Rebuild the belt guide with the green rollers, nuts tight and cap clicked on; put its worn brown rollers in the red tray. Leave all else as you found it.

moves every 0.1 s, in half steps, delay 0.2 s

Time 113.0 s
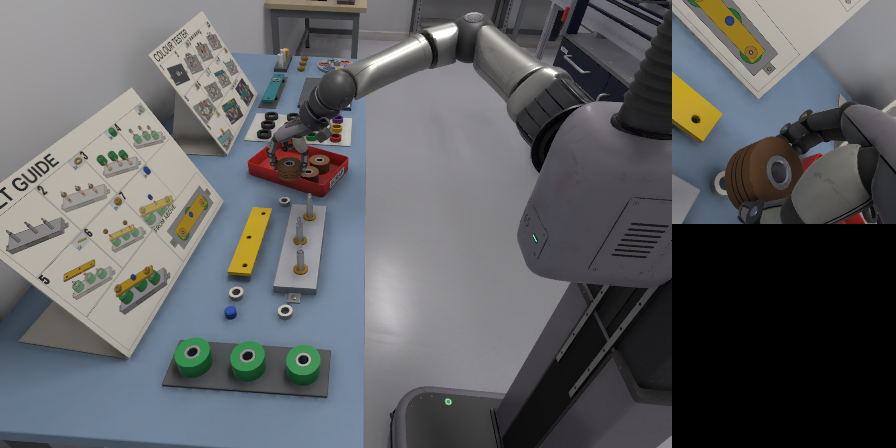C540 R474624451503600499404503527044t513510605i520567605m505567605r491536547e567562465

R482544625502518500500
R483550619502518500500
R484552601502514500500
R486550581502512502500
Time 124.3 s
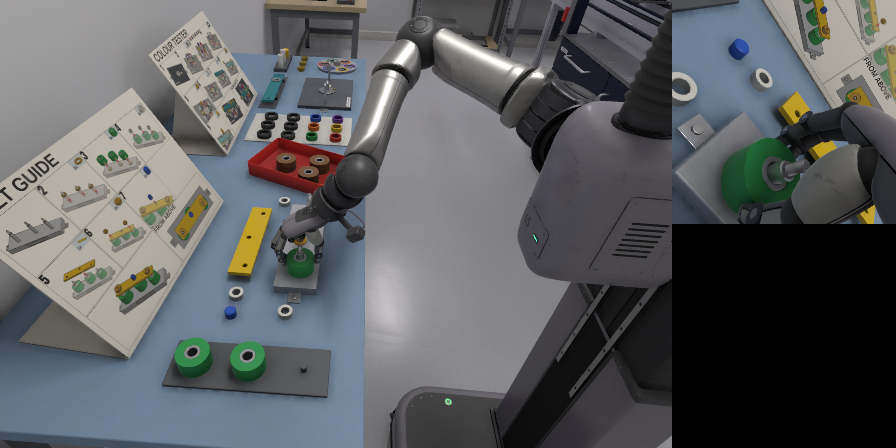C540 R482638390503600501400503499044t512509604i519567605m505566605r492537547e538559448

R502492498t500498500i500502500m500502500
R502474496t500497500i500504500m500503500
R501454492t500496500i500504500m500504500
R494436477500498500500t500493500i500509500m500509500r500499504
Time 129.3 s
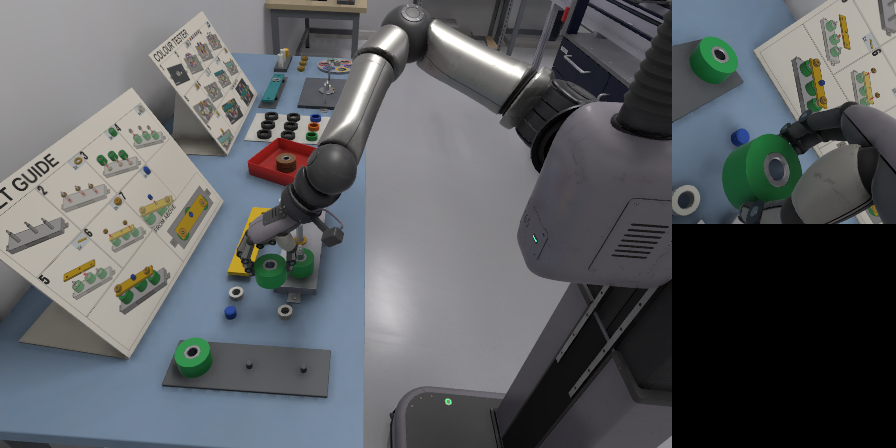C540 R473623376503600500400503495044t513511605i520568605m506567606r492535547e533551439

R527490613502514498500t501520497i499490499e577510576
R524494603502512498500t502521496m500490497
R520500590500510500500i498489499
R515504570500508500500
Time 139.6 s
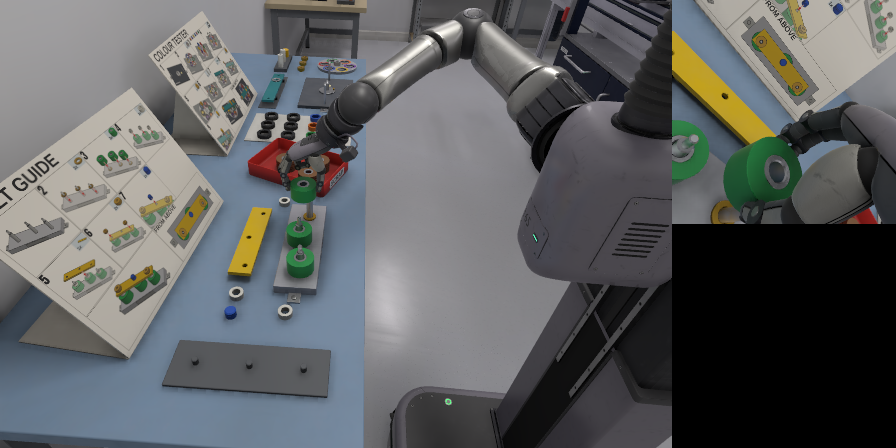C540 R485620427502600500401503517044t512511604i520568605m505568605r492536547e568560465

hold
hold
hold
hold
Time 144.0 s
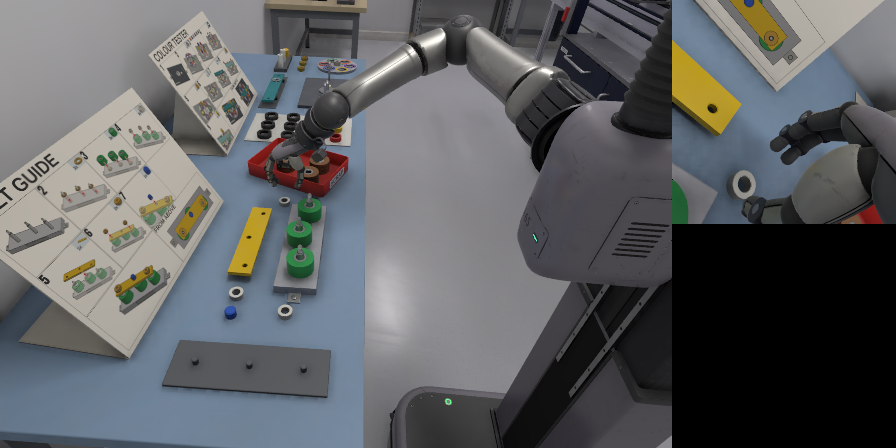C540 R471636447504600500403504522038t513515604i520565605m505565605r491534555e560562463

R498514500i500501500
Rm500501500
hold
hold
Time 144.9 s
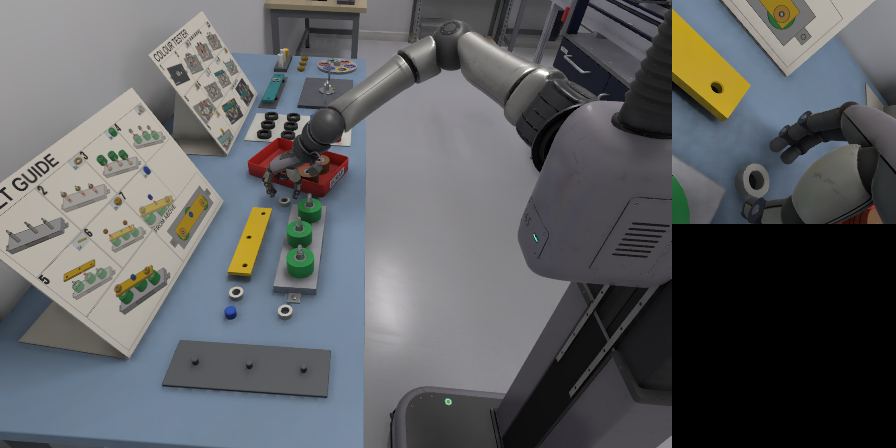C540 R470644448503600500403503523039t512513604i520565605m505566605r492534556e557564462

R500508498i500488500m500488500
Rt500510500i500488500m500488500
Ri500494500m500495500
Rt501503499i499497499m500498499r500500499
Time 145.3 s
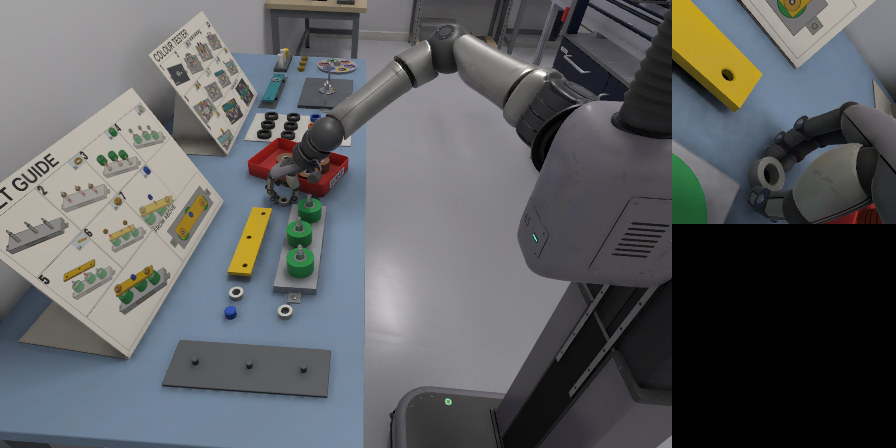C540 R470647448503600500403503523020t512522605i520554606m505555606r492534556e556565461

R502498498t501511497i499496498m500497497r500500497
R502484496t502516495i498494497m499494496
R503464494
R509436487t501516495i499491497m500492497r500500498e527486511
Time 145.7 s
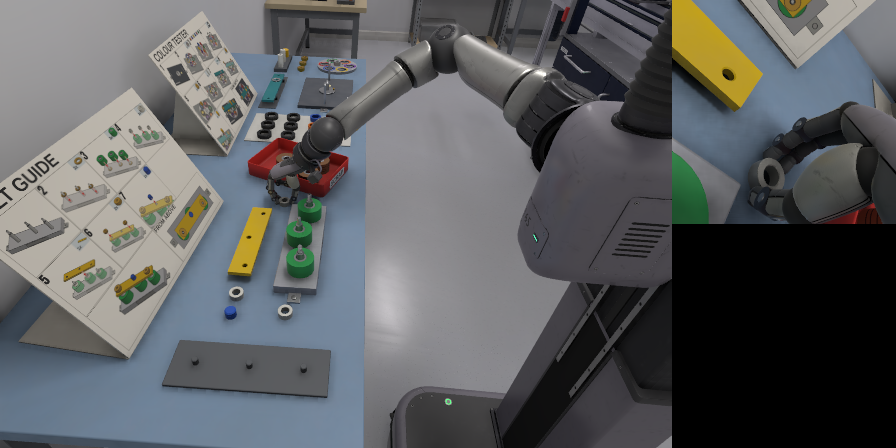C540 R470647448503600500403503523018t513523604i520553605m505554605r492534554e556565461

R518416476500498500500t501515496m500492498r500500498e537484514
R536408457500496500500r500500498e552486519
R554412439500494500500
R563430428500494500500i498492498r500500498
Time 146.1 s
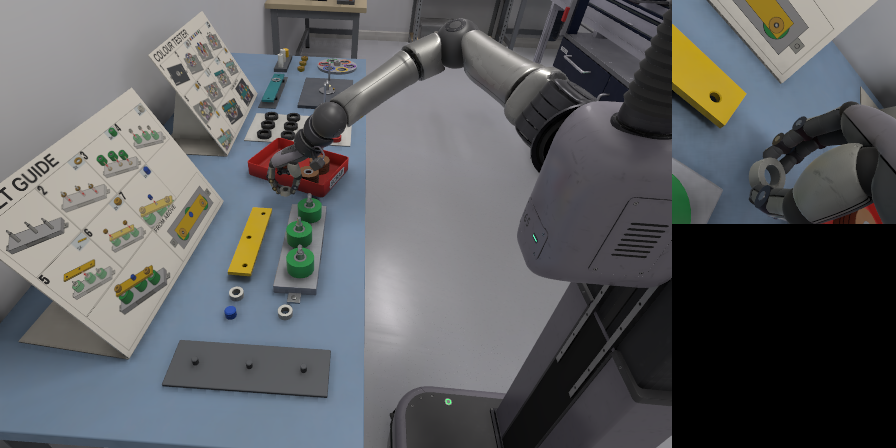C540 R473634445503600500403503522018t513523604i521553605m505554605r492534551e562562464

R563452428500494500500
R552476441
R538494455500496498500r500501498
R521502474
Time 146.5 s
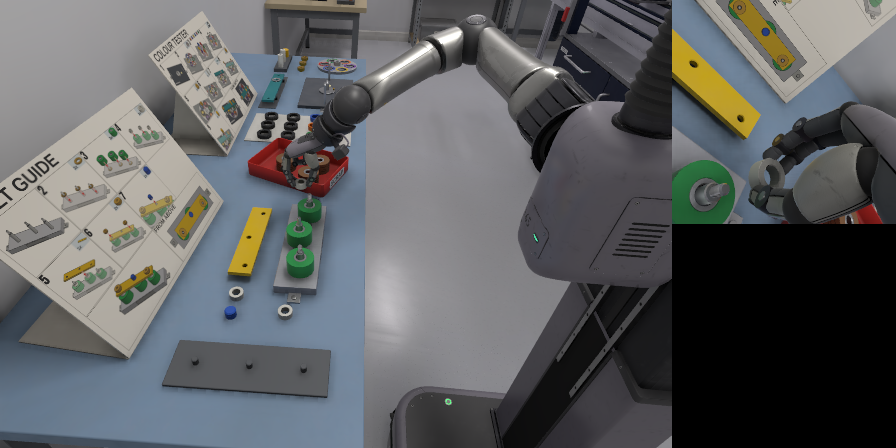C540 R483624433502600500402502519018t513523604i520553606m505554605r492534550e569562466

R509502487
hold
Rr500501499
hold
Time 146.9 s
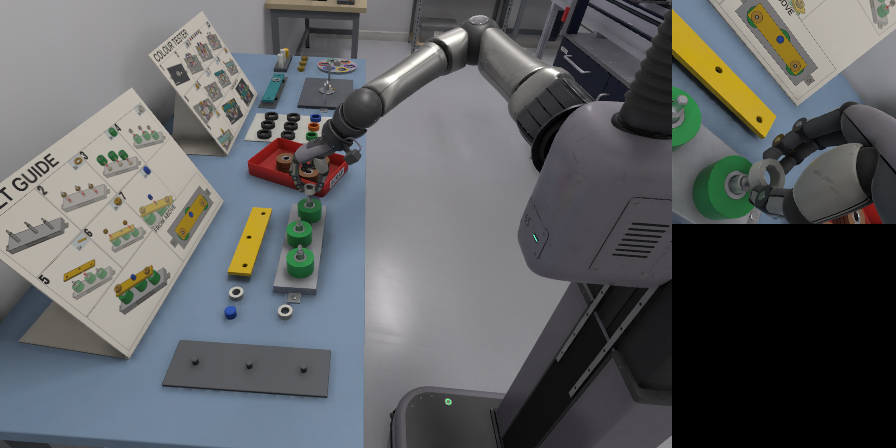C540 R486625430503600500402503518018t513523604i520553606m505554605r492535548e570562466

hold
R498502498
R498508498
R498516498
R500522498
R500526498
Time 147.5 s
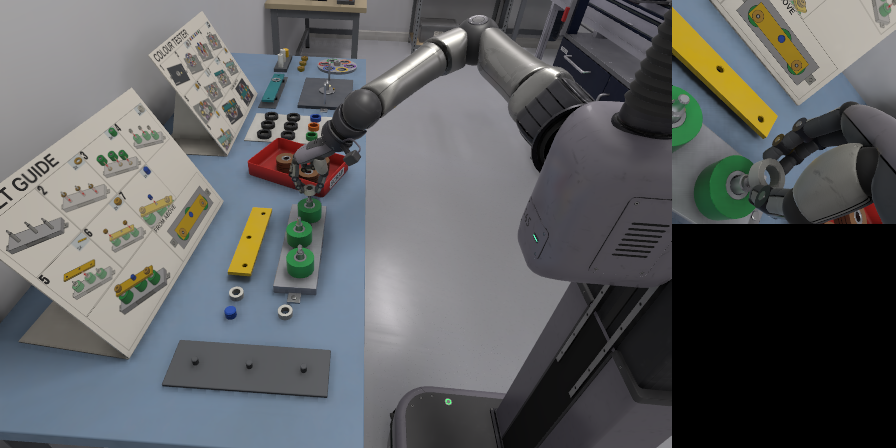C540 R486626430503600500402503518018t513523604i520553606m505554605r492536547e569562466

R500528498
R500526498
R500522498
R500516498
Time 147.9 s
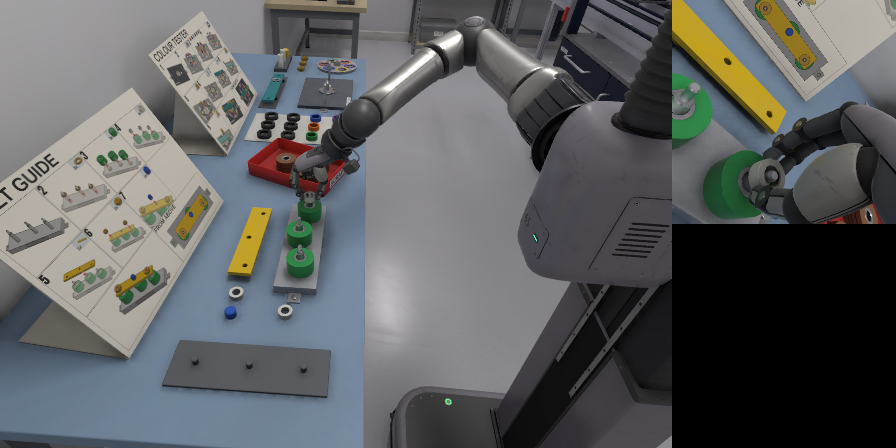C540 R486631430503600500402503518018t512523604i520553606m505554605r492536547e568563466

R500510498
R500504498
hold
R500500498
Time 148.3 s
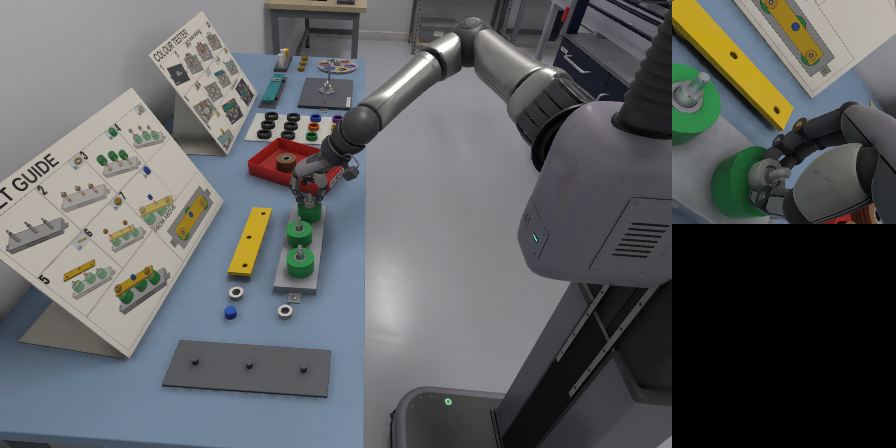C540 R486633430503600500402503518018t512523604i520553606m505554605r492536547e567563466

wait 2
R500498498t500508498i500496499m500496499
R500496500t500501500i500500501m500499500
Rt500499500i500502500m500501500
R500494498t500497500i499503500m500503500
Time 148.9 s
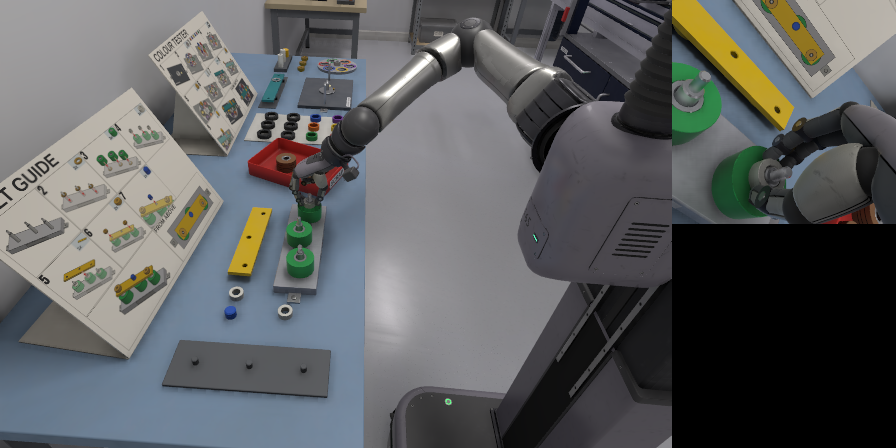C540 R486633430503600500402503518019t512522604i520553606m505554606r492536547e567563466

R497480494t500497499i500504499m500504499
R491464485t500492500i500509500m500509500r500499502
R478456462500496500500i500510500m500509500r500499504
R464458436502492500500r500499504
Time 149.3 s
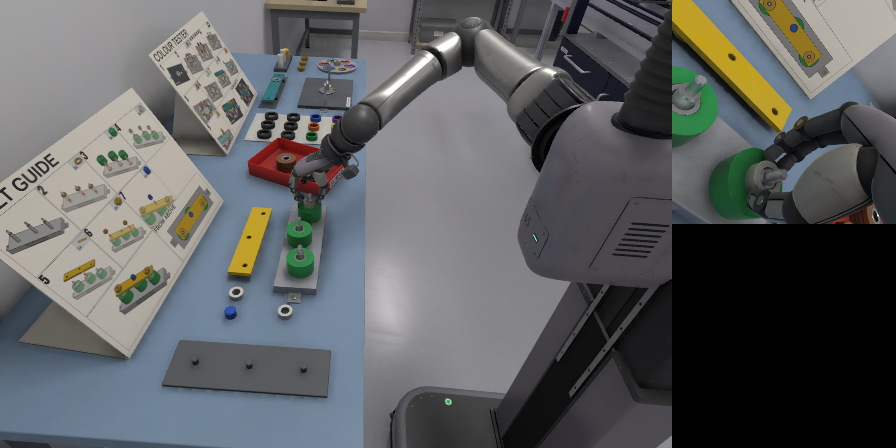C540 R485631430503600500402503518028t512518604i520558606m505559605r492535547e567562465

R448468413502488500500r500499505e418462458
R439480400500488500500r500499504e407466447
R438492394500486500500r500500504e402478436
R440500392500486500500r500500502
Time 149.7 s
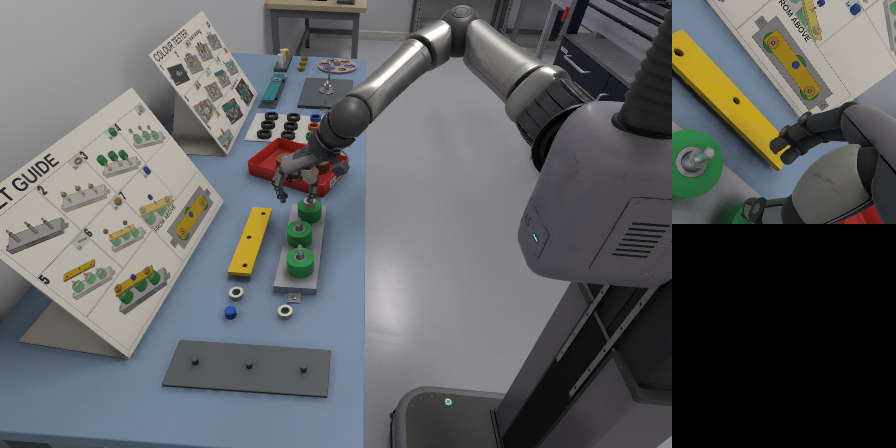C540 R477625417503600501401503512040t512513605i520566606m505566606r492534553e554556459

R442508390500486500500
R442516390498488502500t500501500
R442524392498488502500
R446532396500488502500
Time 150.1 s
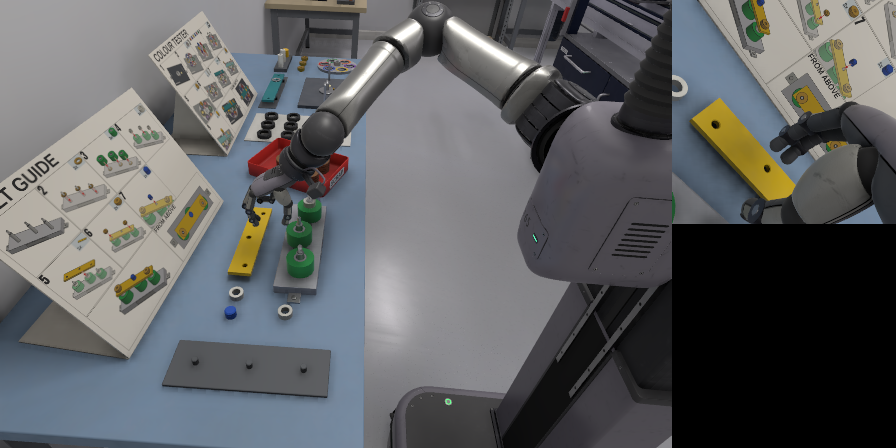C540 R466626398504600501400504504040t512513605i520566606m505566606r492534555e538553446

R450544409500488500500
R459552424500490502500
R471554449500492502500e464542452
R483546470e479538472
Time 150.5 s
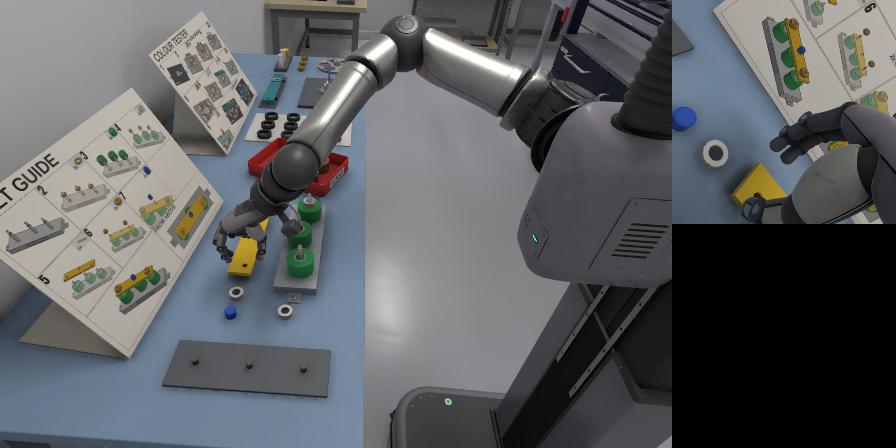C540 R457633381504600501400504497040t512513605i520566606m505566606r492534555e526557431

R493530487
hold
hold
hold
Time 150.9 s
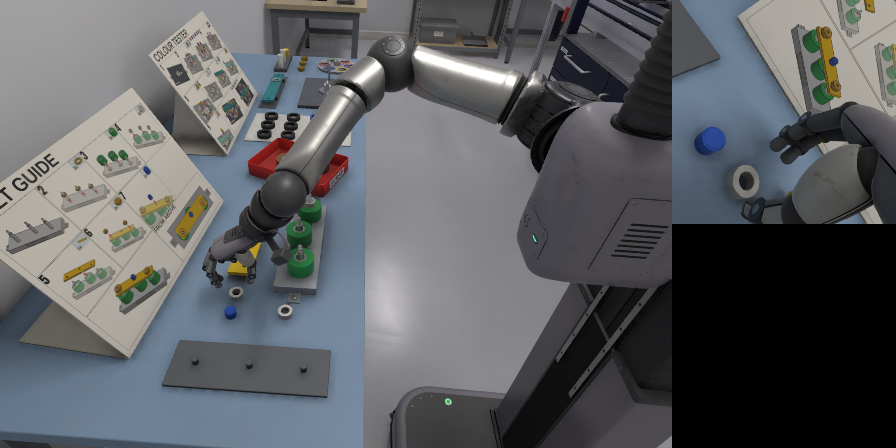C540 R454640377503600501400503495040t512513605i520566606m505566606r492534555e523562428

hold
hold
R502498500
hold
R502498500
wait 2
R500516498
R500534498
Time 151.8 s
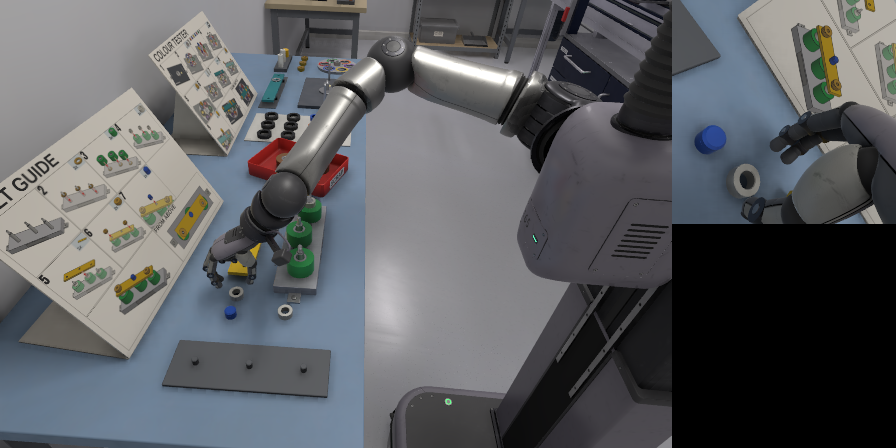C540 R454640378503600501400503495040t512513605i520566606m505566606r492534555e524562428

R500542498
R502536498t500504500i500495500m500495500
R502520498t500512500i500487500m500487500
R502510498t500512500i500487500
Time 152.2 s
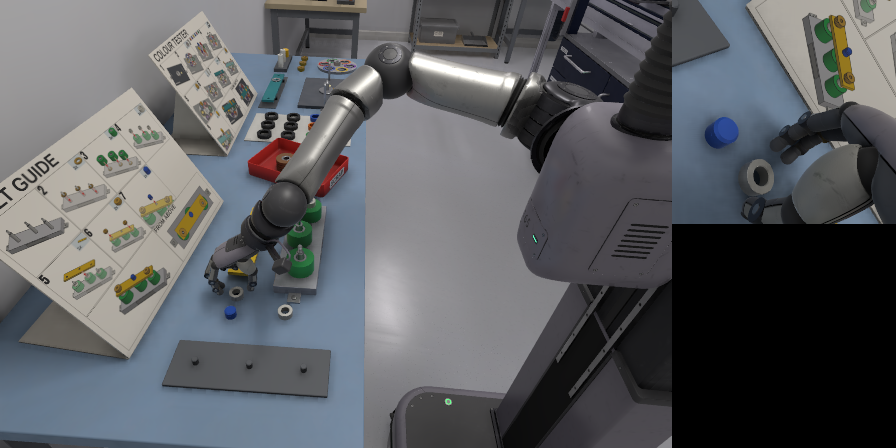C540 R454646378503600501400503496038t512514605i520565606m505565606r492534555e523565427

Rt500511500i500490500m500488500
Rt500499500i500497499m500494499
Rt501504498i499495498m500498498
R502498500t502511496i499493497m500497497r500500498
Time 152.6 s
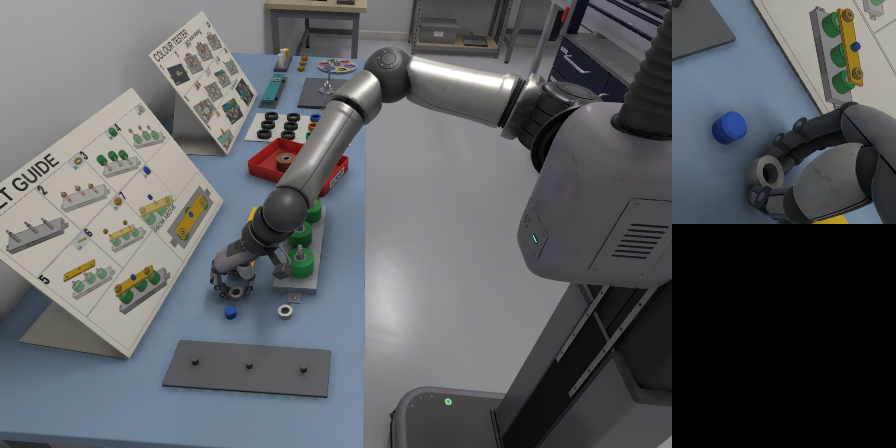C540 R454647378503600501400503495019t512522605i520554606m505553606r492534555e522566426

R504486500t502518495i499492498m500495498
R506470505t502517495i499492498m500495498r500500497
R515452513500502500500i499491498m500494498
R523438528500504500500i498490497r500500498
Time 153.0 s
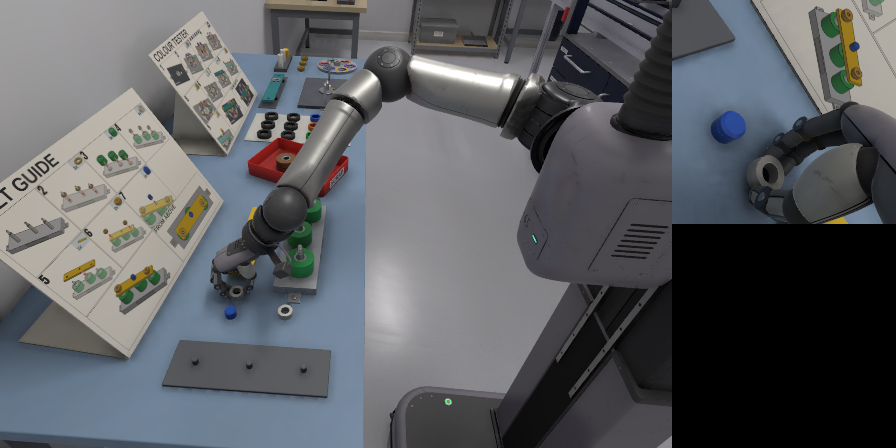C540 R454645378503600501400503495017t513523604i520554606m505553605r492534553e523565427

R538432546500506500500r500500498
R550432561500508500500r500500498e551460571
R562440570500508498500
R567446577500508498500r500500498
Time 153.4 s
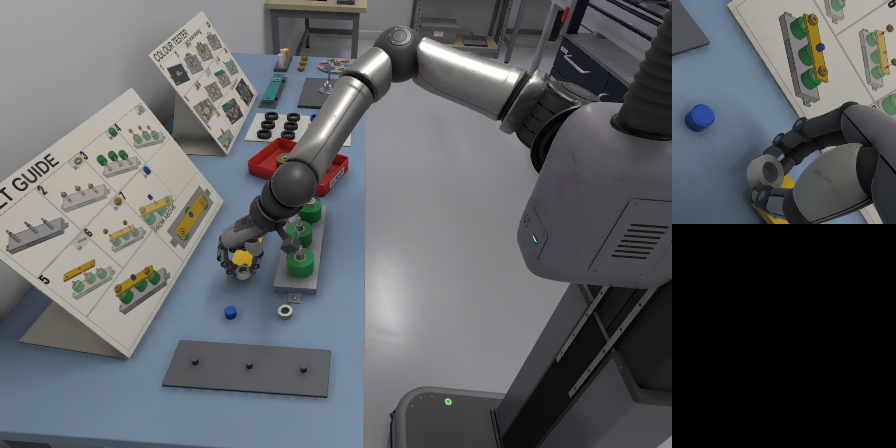C540 R460635385503600501400503499017t513524604i520554606m506553605r492534551e529557436

R569456581500510498500
R569462581500510500500
R563472576500510500500r500501498
R558482566
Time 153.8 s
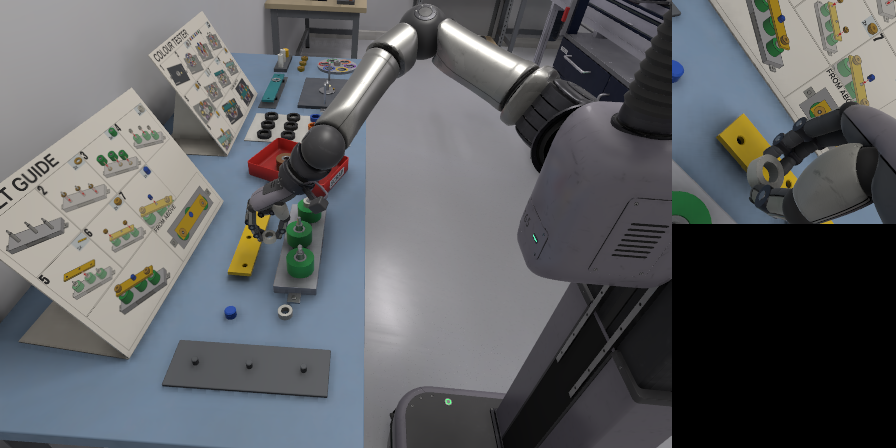C540 R472626399503600500400503504017t513524604i520554606m506553605r492534549e542553449

R545494551502506498500
R533500535e541516530
R518504518r500501500
hold
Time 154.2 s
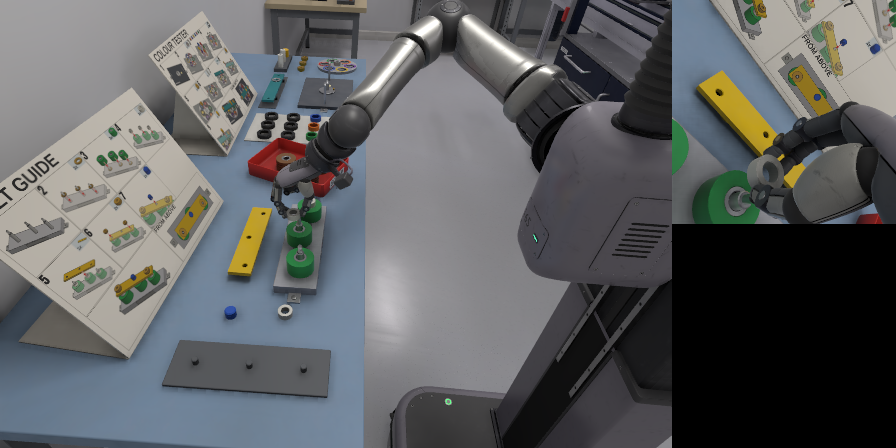C540 R480624410503600500400503508017t513524604i520554606m506553605r492535547e553554458

R502500500
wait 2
R500502500
R500508502
R502518500
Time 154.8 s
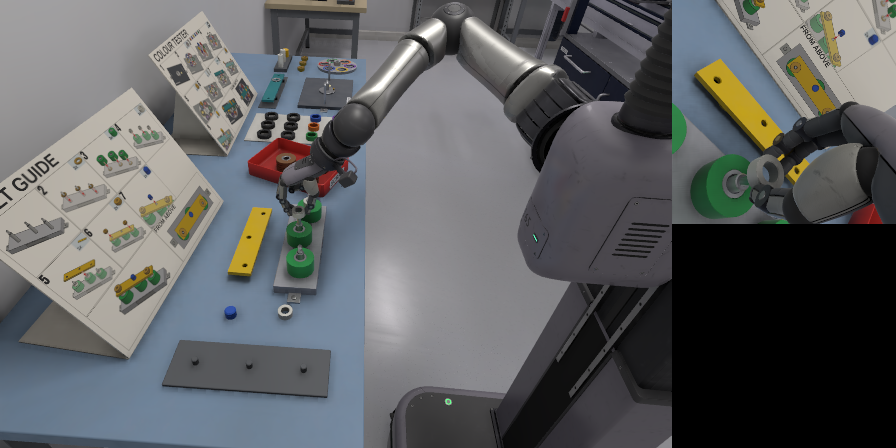C540 R481625411503600501400503508017t513524604i520554606m506553605r492536547e554555459

R502524500
R502528496
R502528496
R500526496
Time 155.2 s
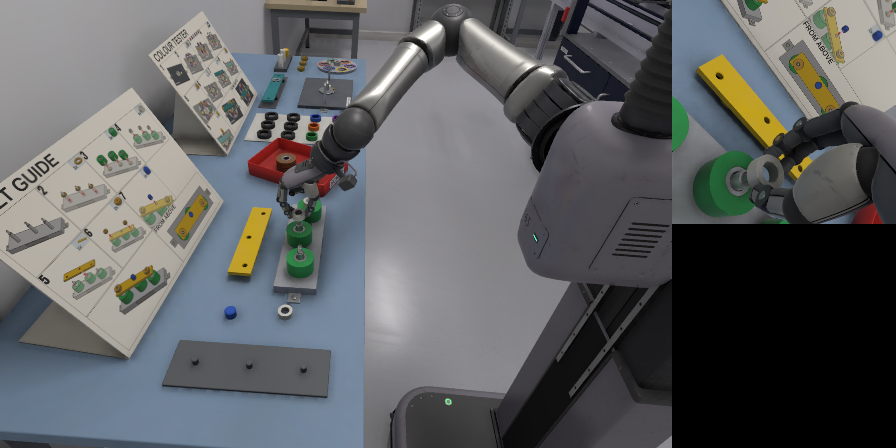C540 R481628411503600501400503508017t513524604i520554606m506553605r492536547e553557459

R500524498
R500518498
R500512498
hold
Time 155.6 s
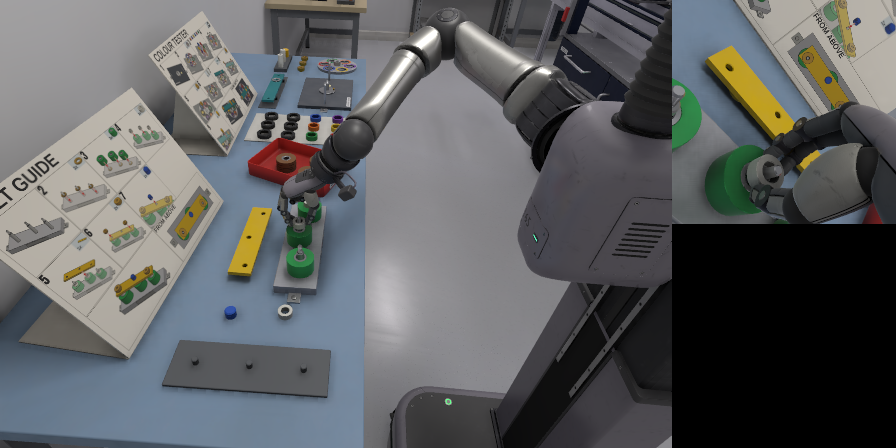C540 R481633411503600501400503508017t513524604i520554606m506553605r492536547e552558458

R502502498
hold
hold
hold
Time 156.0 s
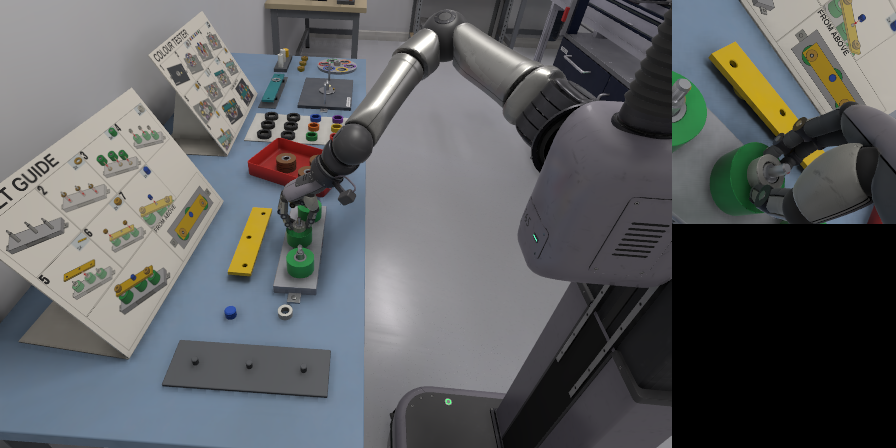C540 R481634411503600501400503508017t513524604i520554606m506553605r492536547e552558458

hold
R500500498t501514496
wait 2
Rt500507499i499495499m500497499
R500498498t501500500i500501500m500500501
Rt500499500i500502500m500502500
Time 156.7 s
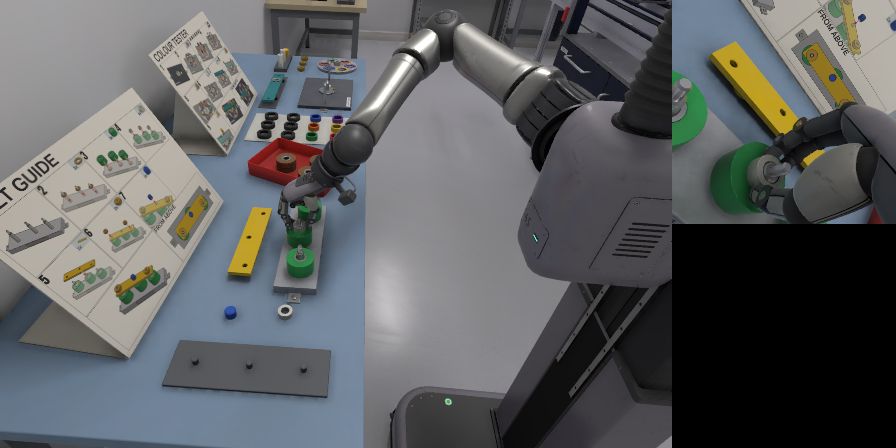C540 R481634411503600501400503508017t512523604i520554606m506552605r492536547e552558458

R500496498t500498500i500503500m500503500
R501480494t500497500i500504500m500504500
R502462484t500492500i500509500m500509500r500499502
R500450460500496500500i500509500m500510500r500499504
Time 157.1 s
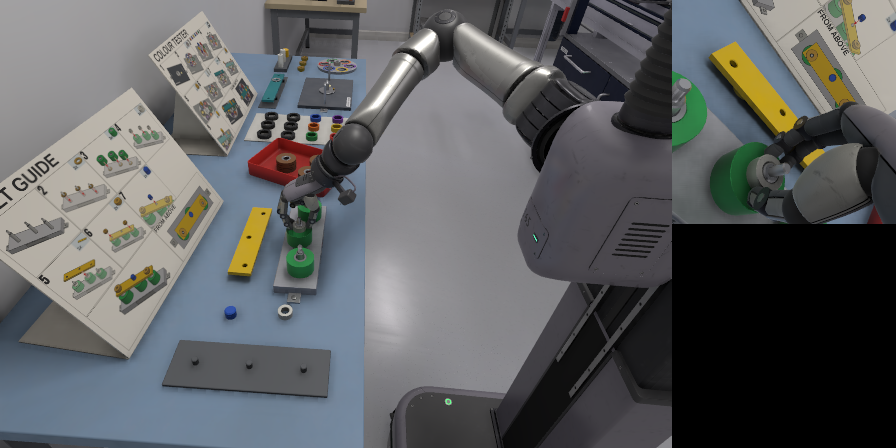C540 R481633411503600501400503508023t512521604i520557606m506556606r492536547e552558458

R496450433500492500500i500506499r500499504
R493462407500488500500r500499505e452474459
R492476393500486500500r500499504e439480446
R491496387500486500500r500499503e430488435
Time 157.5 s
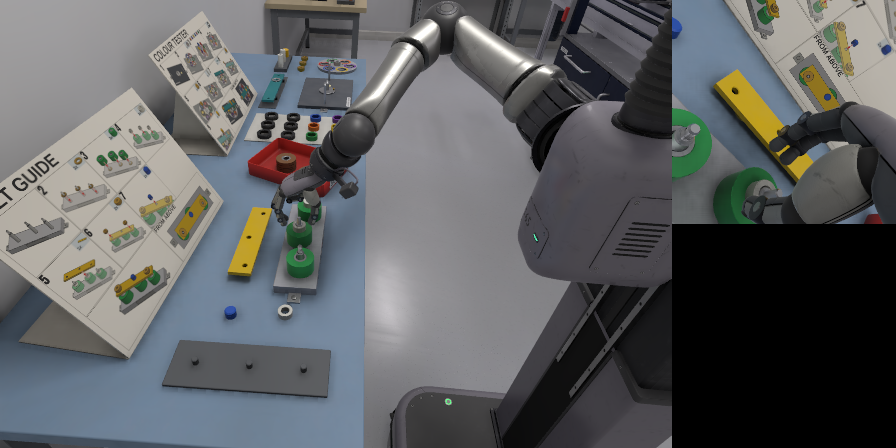C540 R481625401503600501400503504039t512514604i520565605m506565606r492534552e548553454

R491508387500486500500r500500502e428494429
R491524387500486500500e429504425
R490534391498486500500e433516423
R491550407498488500500
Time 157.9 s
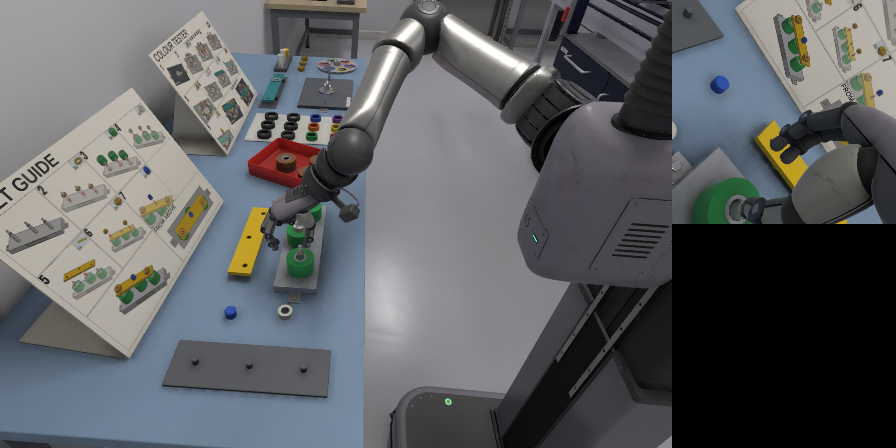C540 R479626382503600501400503496040t512513604i520566605m506566606r492534555e535552442

R493560425498490502500
R496562453500494502500
R500552478
R501532492
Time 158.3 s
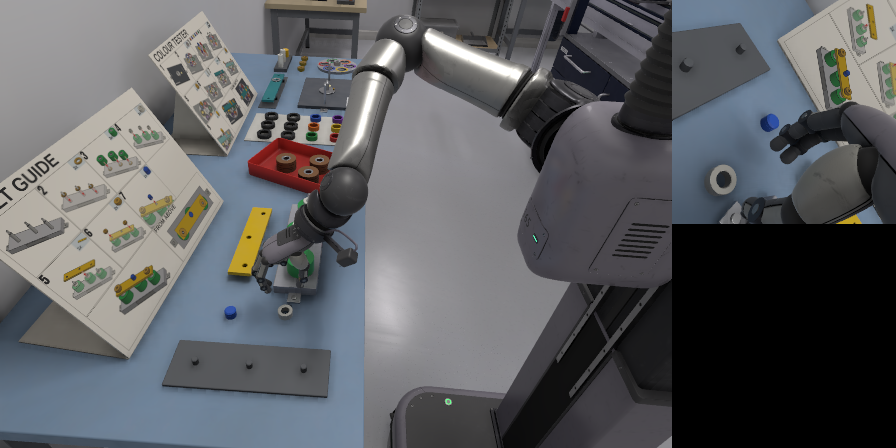C540 R477636367503600501401503490040t512513604i520566605m506566606r492534555e526557431

hold
hold
hold
hold
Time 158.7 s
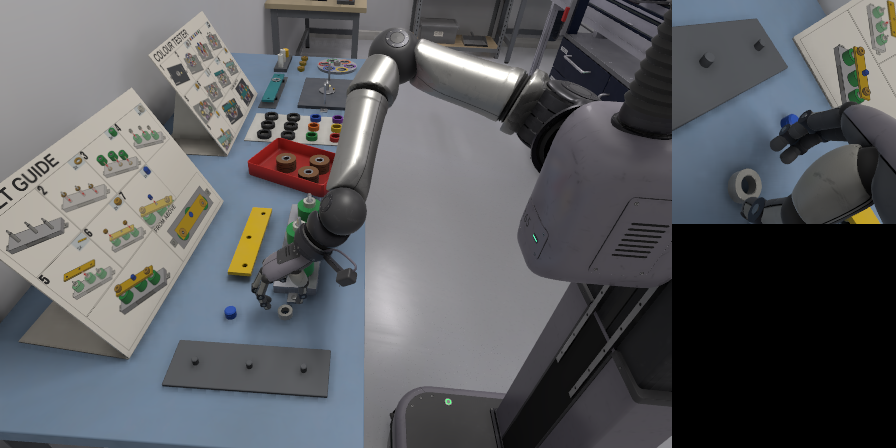C540 R477640367503600501401503489040t512513604i520566605m506566606r492534555e525559429

R502518502
R504536504
R504544502
R504534500t500504500i500496500m500495499
R502520498t500512500i500488500m500487499
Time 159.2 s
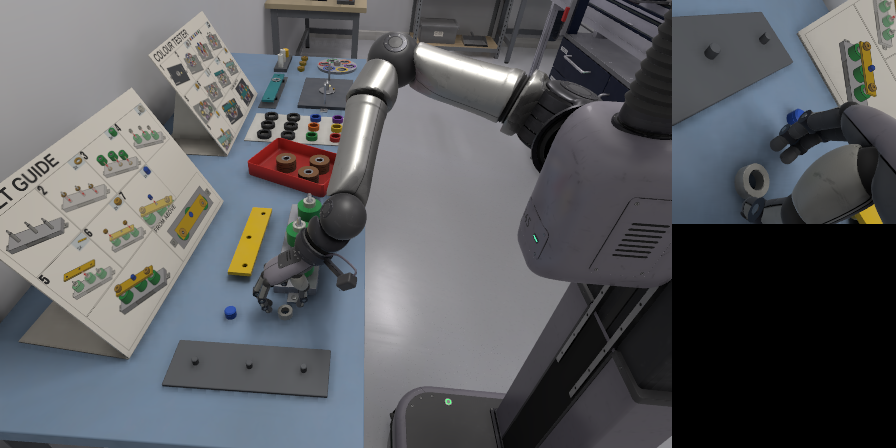C540 R477645367503600501401503489040t512513604i520566605m506566606r492534555e524562429

Rt500512500m500488500
Rt500511500i500488500m500488500
Rt500501500i499500500m499500500
Rt501507498i499499499m499498498r500500499
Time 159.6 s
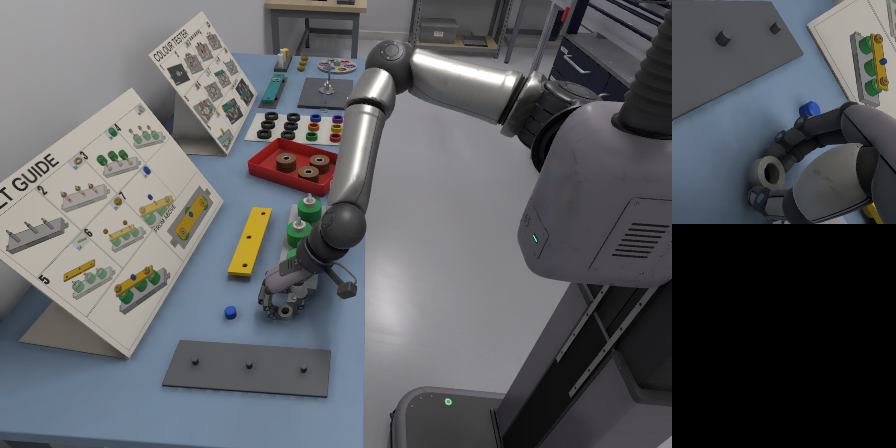C540 R477647367503600501401503489020t512522605i520555605m506554606r492534555e523564428

R502498500t501513495i499497498m499496497r500500497
R500484500t501515495i499494498m500494497e505498511
R500464502t501514496i499491498m500492498e509484513
R503438510r500500498e516466520
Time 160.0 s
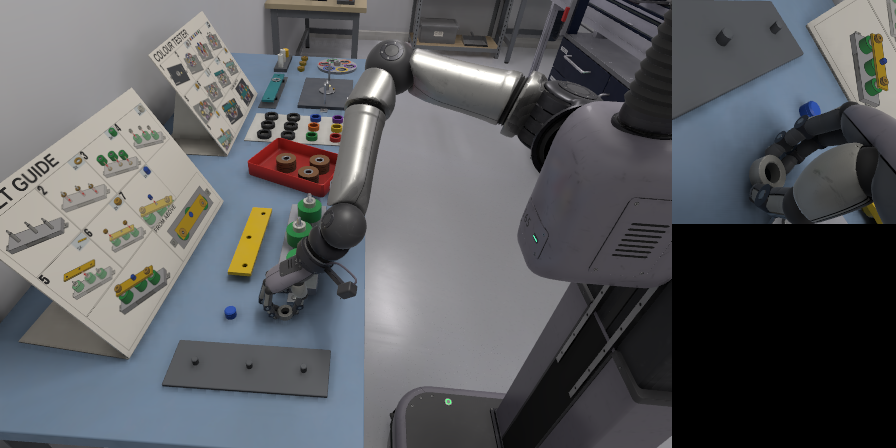C540 R477647367503600501401503489018t513525604i520556605m505555605r492534553e524563429

R508420523500502500500r500500498e527446531
R513410549500506500500m500493497r500500498e543444550
R519414574500510500500e560450568
R522430588500512500500r500500498e569462577
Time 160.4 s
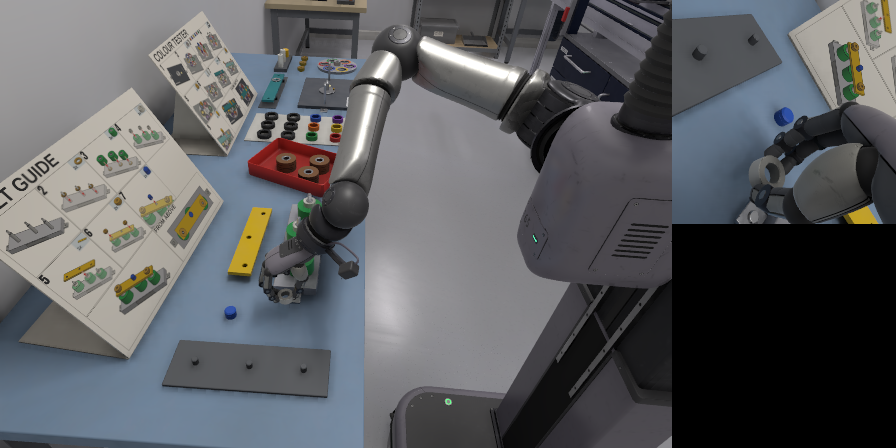C540 R478635371503600501400503491018t513524604i520555605m505553605r492534551e528556434

R522452586500510500500e566480569
R515476570500508498500e553494555
R511494549502506498500r500501498
R505502529
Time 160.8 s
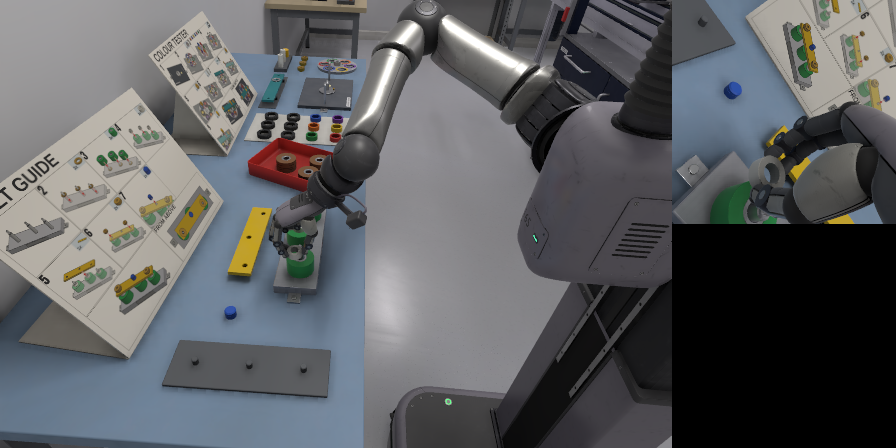C540 R482625386503600500400503497017t513524604i520555605m505553605r492534549e539551447

R503502510502502500500
hold
Rr500501499
hold
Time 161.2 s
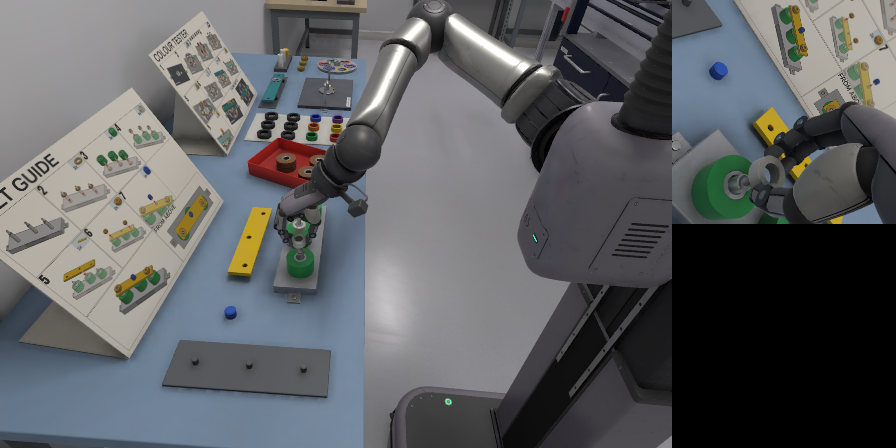C540 R483625390503600501400503499017t513524604i520555605m505553605r492536547e542552449

hold
R502502500
R502506500
R504514500
R502522498
R502528496
